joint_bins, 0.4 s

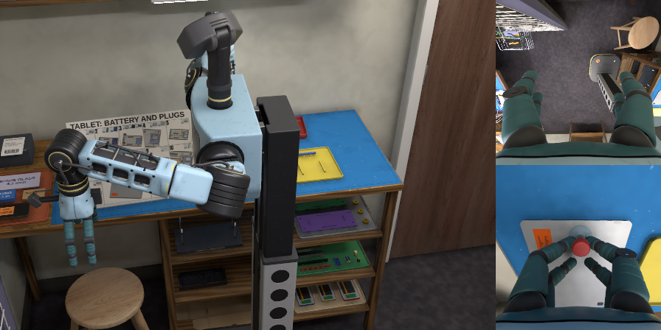R joints 35 118 -133 115 -53 -5 -58, -33 -493 882, 0 0 -100, -100 -4 0, 11, tips 19 -10 131, 19 17 131, -19 17 131, -19 -10 131. L joints -1 121 21 96 123 -103 106, 387 409 1341, 0 0 -100, 0 -100 0, 112, tips 19 66 131, 19 -66 131, -19 -66 131, -19 66 131. Torso joints 840. Base. Camera 207 1409 2227, -13 -80 -59, -99 16 1

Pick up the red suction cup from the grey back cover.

128 128 128 128 128 128 128 0 128 146 117 128 101 111 128 102 112 128 152 111 128 128 128 128 128 128 128 255 128 128 128 128 128 128 128 128 128 128 128 128 128 128 128 128
